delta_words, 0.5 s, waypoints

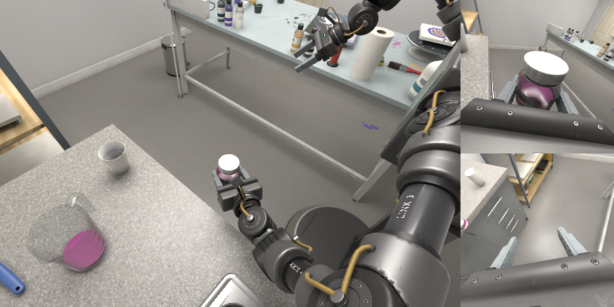R 245 422 765, -70 71 10, 11 -4 99, 80. L 9 575 406, -33 26 91, 94 0 35, 65. Camera 652, 2 77 64, 100 -3 0

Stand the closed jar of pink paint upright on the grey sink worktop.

R right 1 L left 61 down 2 near 104 ccw 5 close 6
